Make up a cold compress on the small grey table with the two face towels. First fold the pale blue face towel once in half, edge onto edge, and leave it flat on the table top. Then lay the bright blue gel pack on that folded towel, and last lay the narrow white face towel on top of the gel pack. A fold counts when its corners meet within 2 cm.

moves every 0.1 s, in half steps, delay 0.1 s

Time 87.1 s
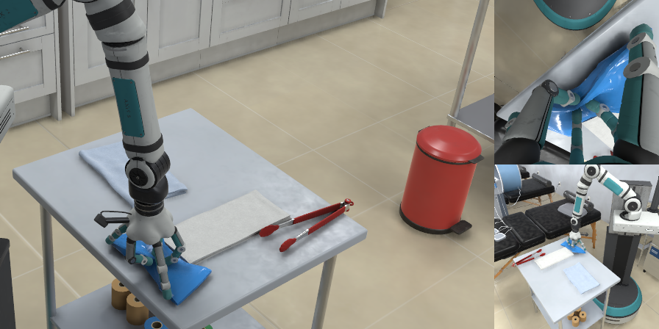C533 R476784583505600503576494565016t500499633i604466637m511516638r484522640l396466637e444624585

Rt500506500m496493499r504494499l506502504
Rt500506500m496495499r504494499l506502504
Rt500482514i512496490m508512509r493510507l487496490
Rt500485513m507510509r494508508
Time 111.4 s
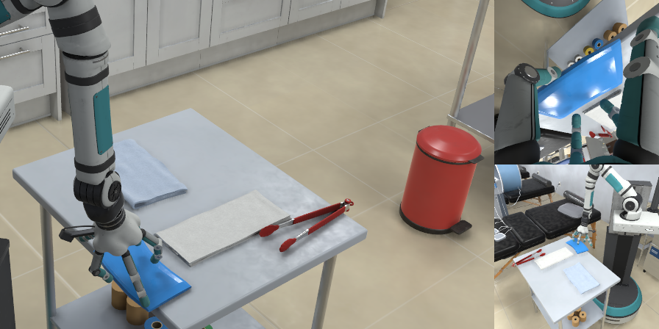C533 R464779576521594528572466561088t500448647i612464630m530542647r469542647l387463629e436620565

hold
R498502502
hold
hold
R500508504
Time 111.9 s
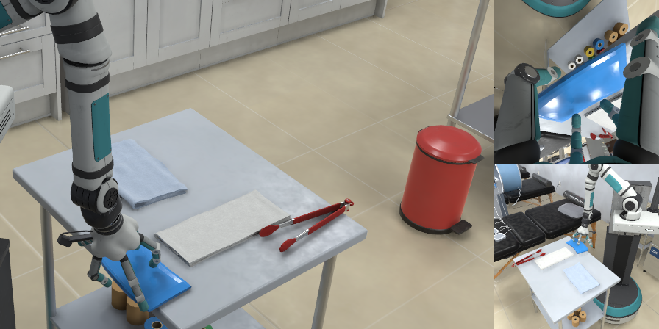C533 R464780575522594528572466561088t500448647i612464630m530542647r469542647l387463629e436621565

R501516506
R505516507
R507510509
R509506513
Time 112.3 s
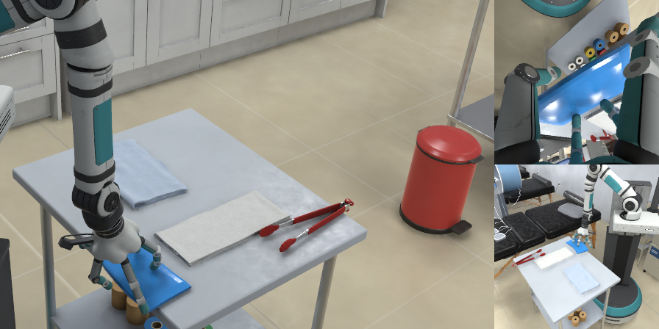C533 R465783576522594528572466561088t500448647i612464630m530542647r469542647l387463629e439624565

R513500515
R517496516498500502500
R517494516496500504500
R513492513494500503500t500501500r501500500
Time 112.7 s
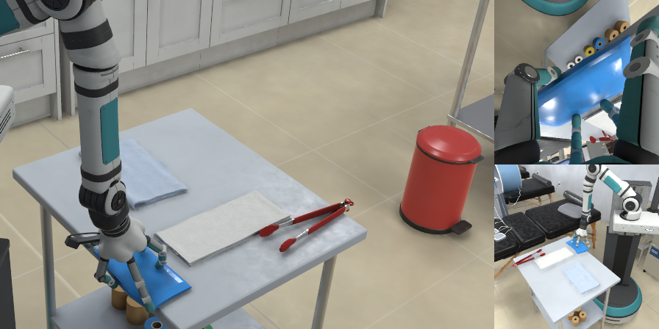C533 R468784579521594527572467561088t500448647i612464630m530542647r469541647l387463629e440624569

R507490511491500505500
R505490511489502507500
R503492508487502509500
R503494506487500509500
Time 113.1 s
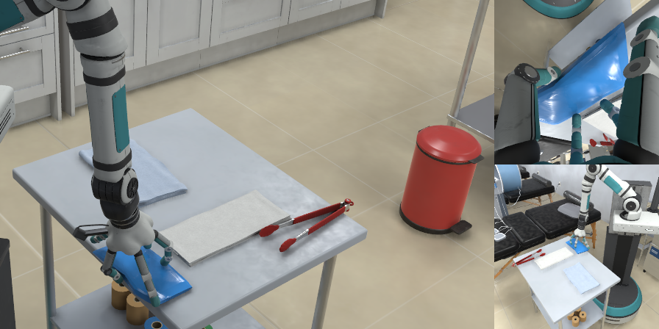C533 R470782581516597520574475562087t500448647i612464630m530542647r470541647l387463629e440622575

R503498506487500507500
R501502506487500507500
R502502504489500507500
R500502502491502505500t500502499
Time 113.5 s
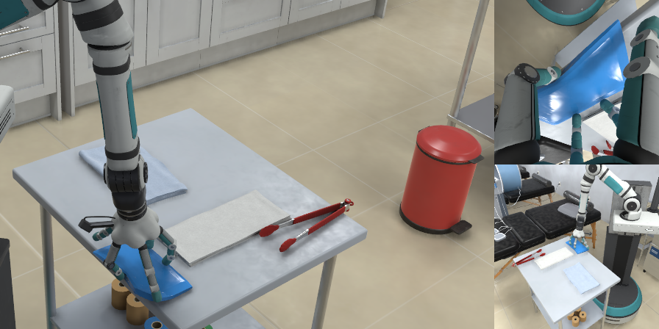C533 R471782582511599511575485564087t500448647i612464630m530542647r470542647l387463629e441621580

R500502502491502505500
hold
Rr499500500
Rm500499499
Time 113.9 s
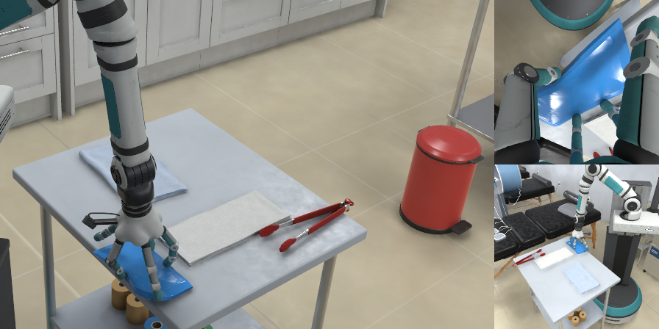C533 R471783582508599507576489564087t500449646i612464630m530542647r470542647l387463629e442621581

hold
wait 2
R498502502t500501500r500499499
hold
Rt500501501
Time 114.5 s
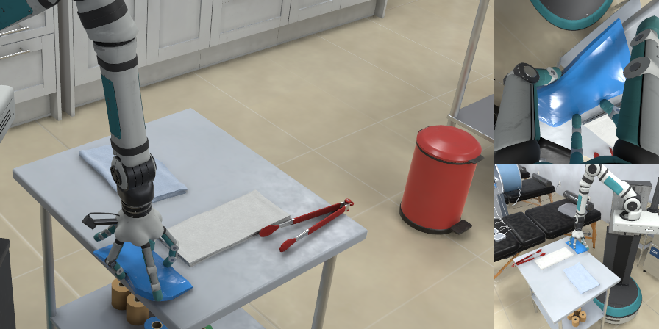C533 R471783582508599507576489564087t500449646i612464630m530541646r470542646l387463629e442622581

R496500502
Rm500500501
Rr499500501
hold
R498502502498500502500t500505500i501500499m498497500r502497501
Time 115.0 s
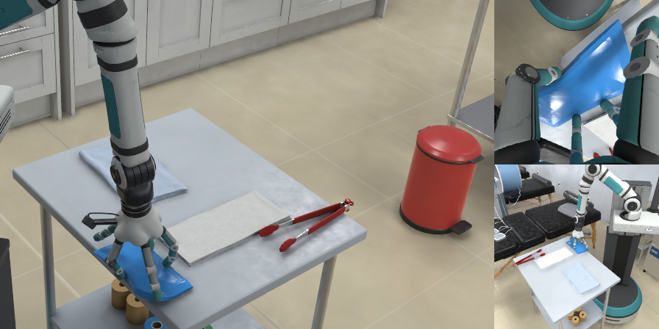C533 R471783582508599507576489564087t500449647i612464630m531542647r469542646l387463629e442622581

R498504502496498504500t500506499m497496499
R498504502494498503500t500506499r503496500
R498506502496500504500t500506500i502499498m497496500r503496500
R498506502495500506500t500505500r503496500
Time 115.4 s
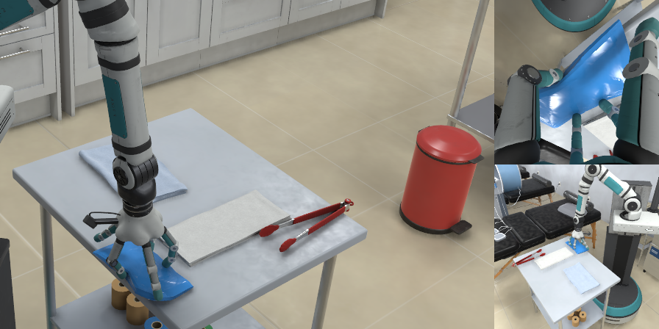C533 R471783582506600504576493565080t500453647i610464631m528539646r471540647l387463629e442622583

R496506500t500505500m498496501r503496500
R496506500t500506499m497496500r502496500
R496506500498500502500t500506499m497496500r502495500
R496506502t500506500m497496500
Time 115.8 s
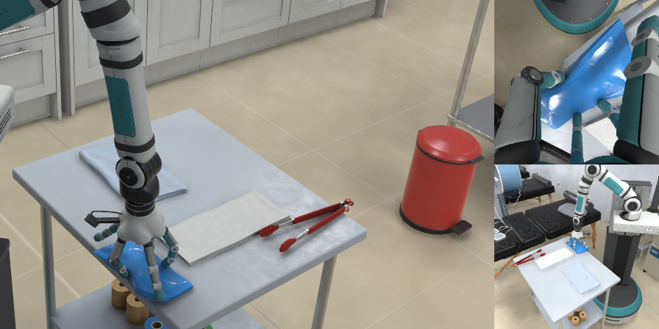C533 R471783582504600503576495565073t500457647i612464630m526537647r474538646l387463629e443622583

Rt500505500m497496500r502496500
Rt500505500m498496500r502496500
Rt500507499m498496500r502496500
Rm498496500
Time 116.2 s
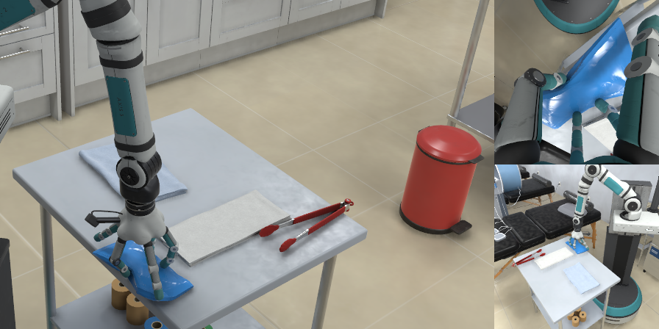C533 R471783582504600503576495565067t500461647i612464630m524534646r475536646l387463629e443622584

Rt500507499m498496500r502496500
Rm498496500
R496508500t500501499m498496500
Rm498496500r502496500
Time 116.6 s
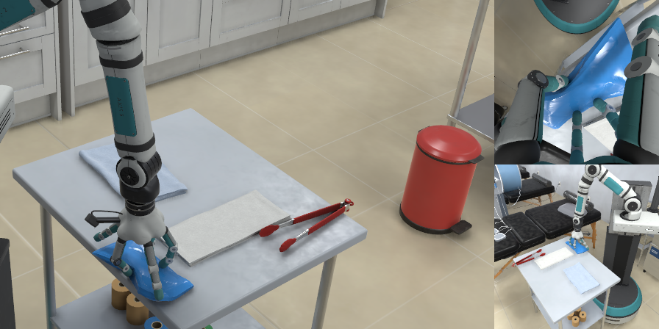C533 R471783582504600503576495565061t500465647i612464630m522531646r476534646l387463629e443622584

R496508502m498496500
R494510501t500501500m498496500
Rt500501500m498496500r502496501
Rm498496500
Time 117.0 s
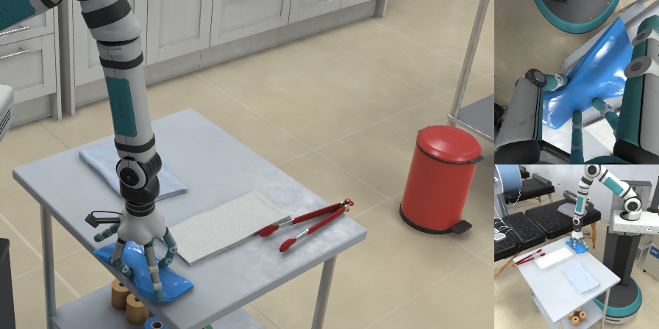C533 R471784582505600503576495565059t500461647i612464630m520528646r478533646l387463629e443623584

R496510502m498496500
Rm498496500r502495500
R494512499m498496500r502495500
Rm498496500
Rm498496500r499500500
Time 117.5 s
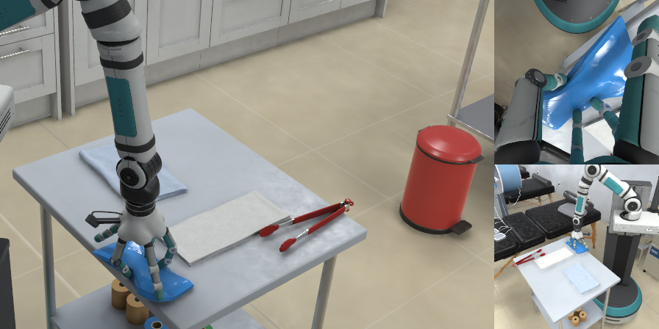C533 R471784582505600503576495565055t500461647i612464630m518526646r479531646l387463629e443623583

R494510501m498496500
Rm498496500
Rm498496500
Rm498496500r499500500
Rt500505498m499497499r500497500
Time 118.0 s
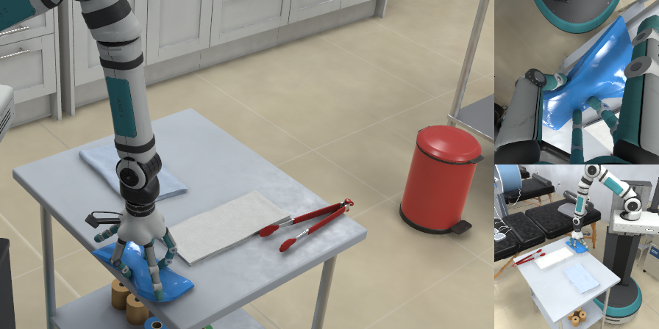C533 R471784582505600503576495565054t500461647i612464630m516523646r478533646l387463629e443623584

Rt500515495i498501502m495491496r506490497l505502504
Rt500523490i495502504m490485491r510484494l506502505
Rt500524490i492502506m489484491r511483493l506502505
Ri492502506r509486495l506502505
Rt500512495i495501504m494491496l506502505
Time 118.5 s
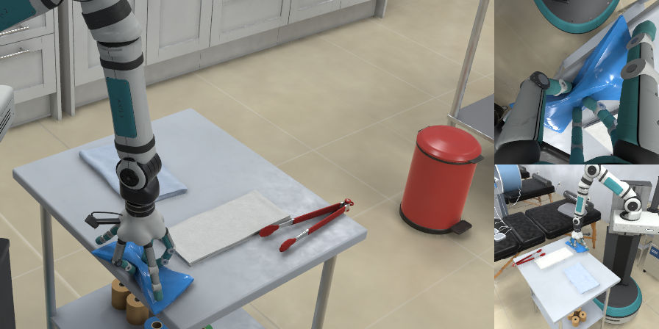C533 R471784582504600503576495565024t500479641i604466637m508512640r486521641l393465633e443623584

Rt500510496i498501501m496492497r504493499l506502505
Rr503494499l506502504
Rt500510496i499501501m496492497r503494499l506502504
Rt500511495i495502503m496492497r504494498l506502504
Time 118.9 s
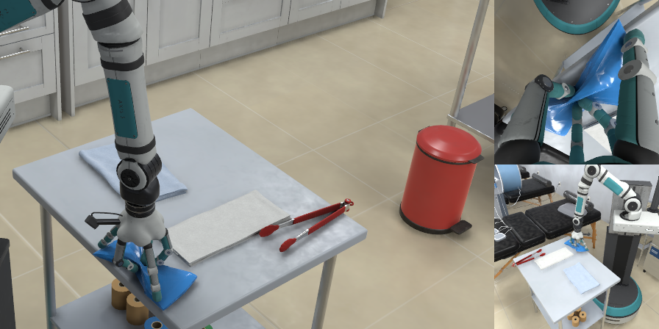C533 R471784582504600503576495565015t500482641i601467639m505509640r490516640l399467639e443623584

Rm496491496r504494497l507502504
Rt500511494i497501502m496491495r504493497l507502504
Rt500511494i496501502m495491495
Rt500511494l506502503
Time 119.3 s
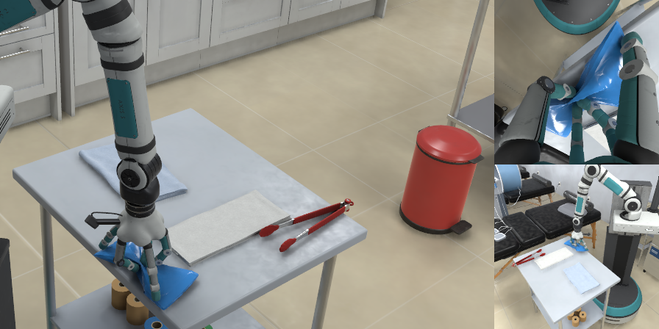C533 R471784582504600502576496565010t500484641i599468640m504507640r491513640l404468642e443623584

hold
Rt500511494i495502503m496491495
Ri495502503r504495498l505502502
Rm496492496
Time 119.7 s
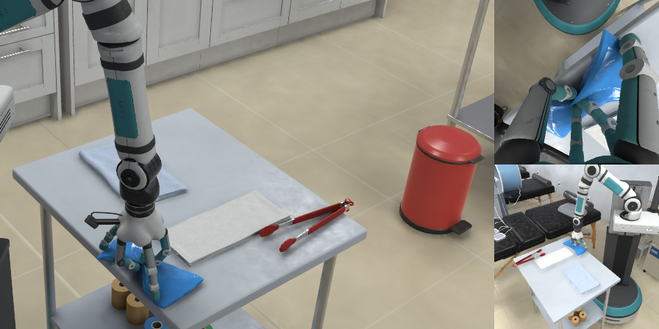C533 R471784582504600502576496565005t500487640i595469642m503505640r492511639l407469643e443623584

Rr504496498
Rt500510494m495492495r504495498
Rt500511494m494492495
Rt500512494m494491495
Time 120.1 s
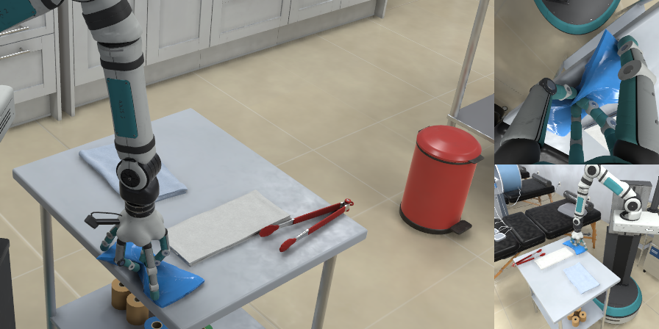C533 R471784582504600502576496565005t500487641i594469643m503505640r492510640l409470644e443623584

Rt500512493m494491494r505495497
Rt500513492
Rm494490493r506494496
hold
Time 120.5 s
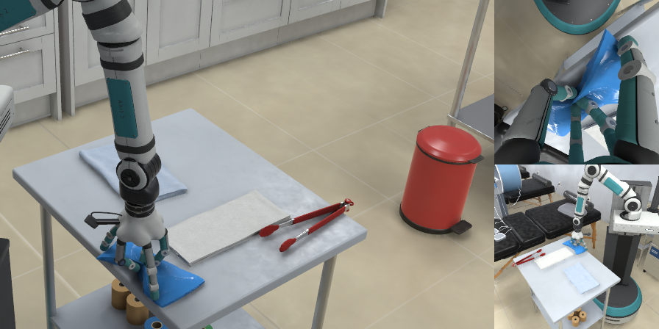C533 R471784582504600502576496565004t500487642i594469643m503505641r492509641l409470644e443623584

hold
hold
Rt500513492
hold
hold
Rm493489493
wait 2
R500502502500500502500m493489492
R502494504t500514491
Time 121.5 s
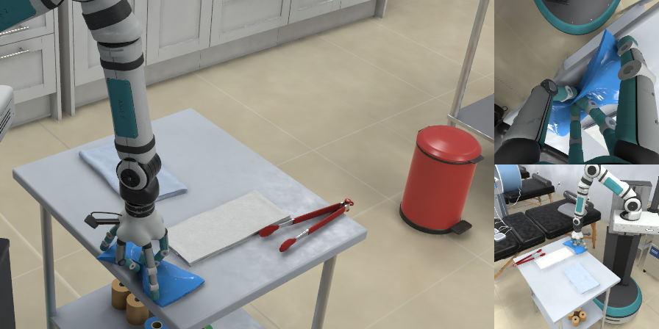C533 R471784582503600502576496565004t500487642i594469643m502505642r491508641l409470644e443623584

R504486504500500502500
R503476506500500504500
R505462507498500504500
R507452509i499500500
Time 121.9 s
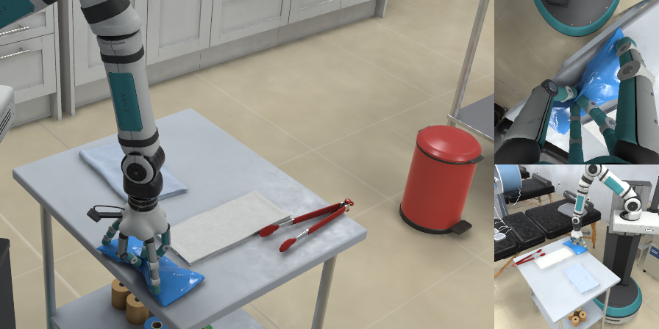C533 R472779583501600501576498565003t500488642i592470644m503506643r492507640l411471645e440619585

R511442511498500502500r506496496
R513432513498500504500i499500500m492487490
R517426516i498501501r507496496
R516428518
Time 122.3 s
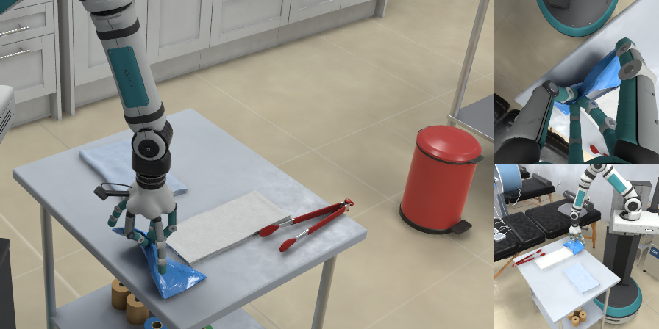C533 R475765585500600500576500565002t500490641i591470644m503507644r492506640l411471645e432610588

R515438515
R513450513
R509462511t500511493m491485488
R507470507
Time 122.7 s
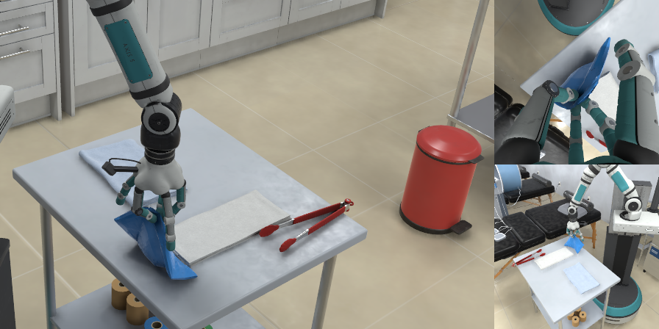C533 R478755588499600500576500565002t500491640i589471645m504508645r493507641l411471645e426605590

R504482504r506494495
Rm490484488
hold
hold
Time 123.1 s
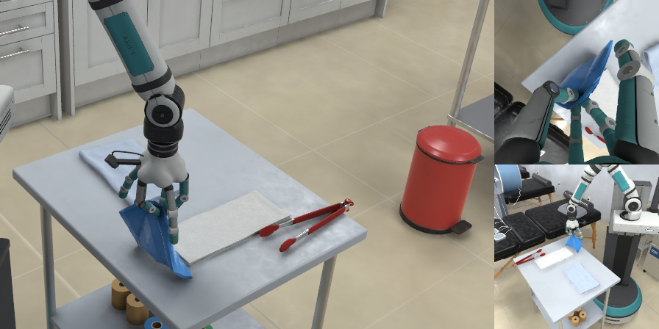C533 R479753588499600500576500565003t500492640i589471645m504508646r493508641l411471645e425604591

hold
hold
hold
hold
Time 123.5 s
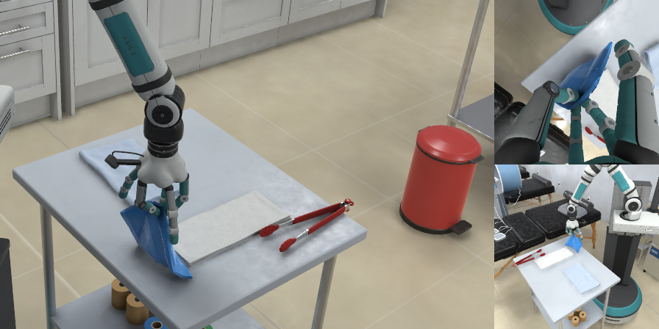C533 R479753588499600500576500565003t500492640i589471645m504508646r492508641l411471645e425604591

hold
hold
hold
hold
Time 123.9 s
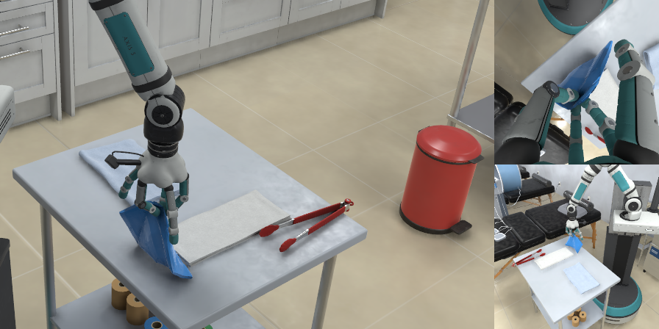C533 R479753588499600500576500565003t500492640i589471645m504508646r492508641l411471645e425604591

hold
hold
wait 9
R497486508
R496472518
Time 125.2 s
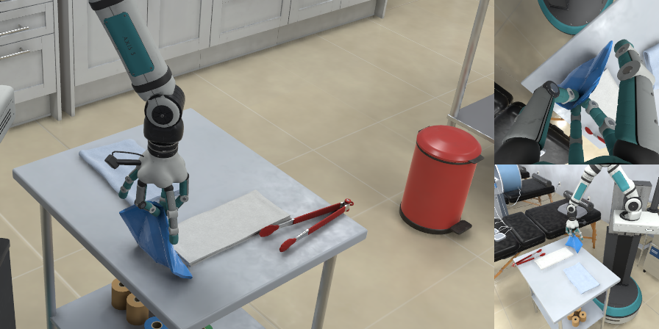C533 R479752589499600500576500565003t500492640i589471645m504508646r492508641l411471645e424604591

R493460531
R492452543
R488448565
R486450587
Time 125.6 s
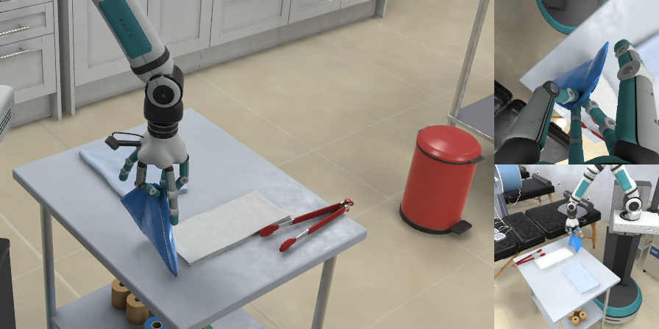C533 R478743598500600500576500565003t500492640i589471645m504508646r492508641l411471645e417599595

R482466601500502500500
R482486607
R484498609500502500500
R484502609502504500500
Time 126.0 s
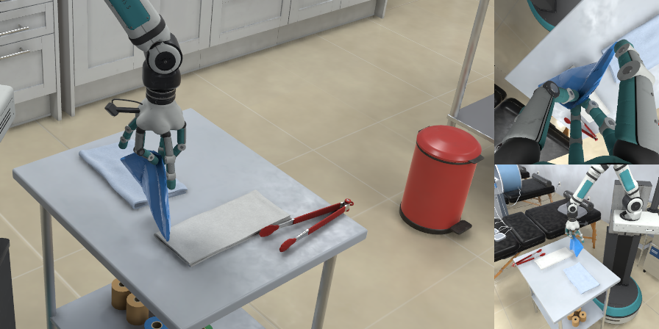C533 R475739621500600499577501564003t500492640i589471645m504508646r492508641l411471645e413597604

R482502609502504500500
R482502609502504500500
R482502609
R482504607502502500500
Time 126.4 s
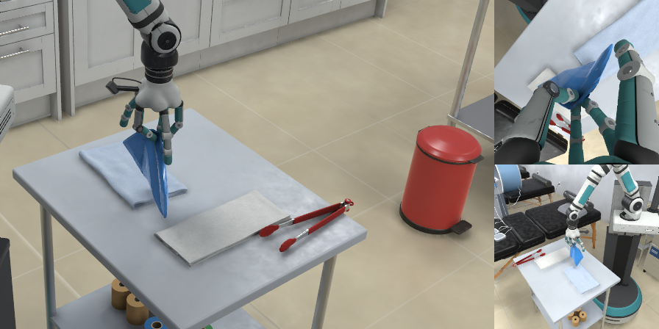C533 R471740644500600499579501562003t500492640i589471645m504508646r492508641l411471645e413600614

R484504607502504500500
R484502605
R485500593
R486500579
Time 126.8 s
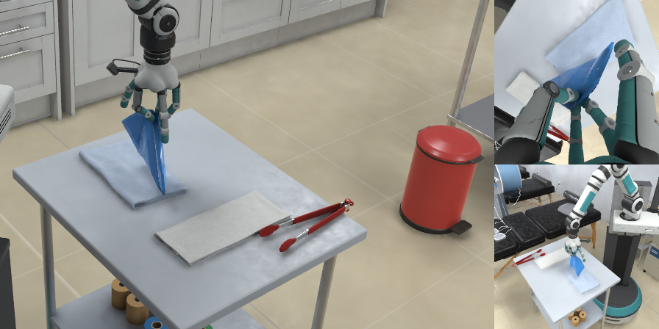C533 R469742667500600499580500560003t500492640i589471645m504508646r492508641l411471645e414604625

R488500563
R491498549
R493498535
R496496524
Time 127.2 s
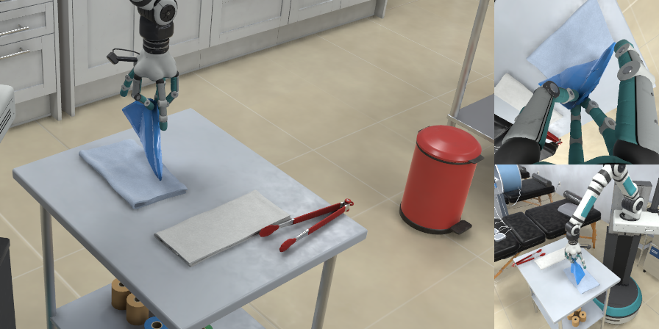C533 R467742679500600500580500560003t500492640i589471645m504508646r492508641l411471645e414607631

R497496510500502500500
hold
hold
R498496498
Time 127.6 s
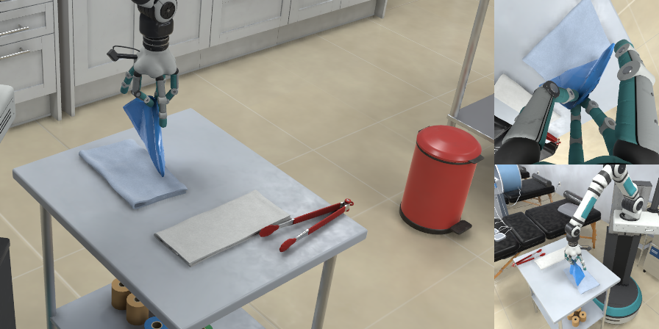C533 R467742680500600500580500560003t500492640i589471645m504508646r492508641l411471645e414607632

hold
hold
R498494496
hold
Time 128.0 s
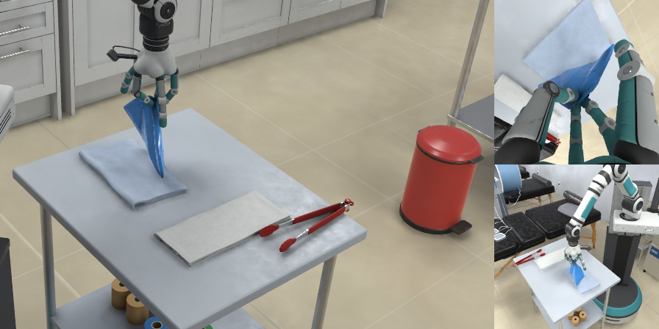C533 R467742680500600500580500560003t500492640i589471645m504508646r492508641l411471645e414607631

hold
hold
hold
hold
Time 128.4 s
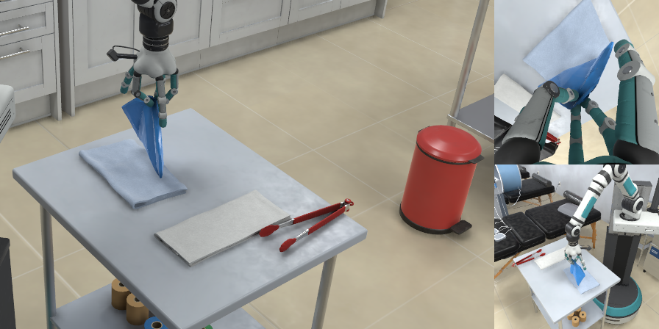C533 R467742680500600500580500560003t500492640i589471645m504508646r492508641l411471645e414607631

hold
hold
hold
hold
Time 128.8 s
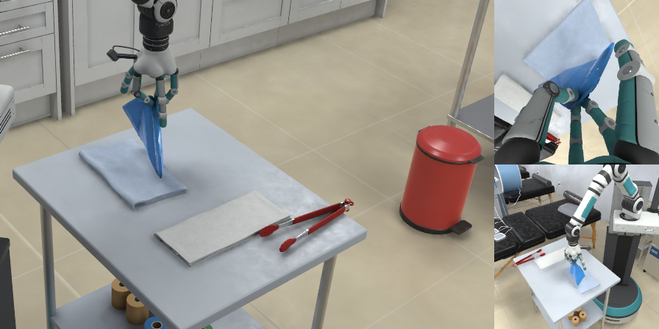C533 R467742680500600500580500560003t500492640i589471645m504508646r492508641l411471645e414607631

hold
hold
hold
hold
